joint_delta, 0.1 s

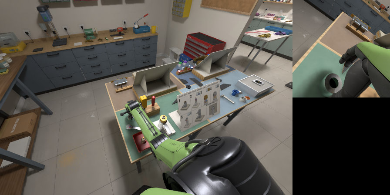R joints 24 6 68 -55 10, 625 -220 80, 0 1 -100, 98 -18 0, 77, tips 15 1 124, 24 93 126, 6 93 125, -10 41 66. Torso joints 888. Base. Head -33 46. Camera 118 -44 805, 58 -38 -72, -55 -84 0

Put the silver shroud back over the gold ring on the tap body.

R501500471530493499t500500500i500500500m500500500r500500500 B500500500 E501500
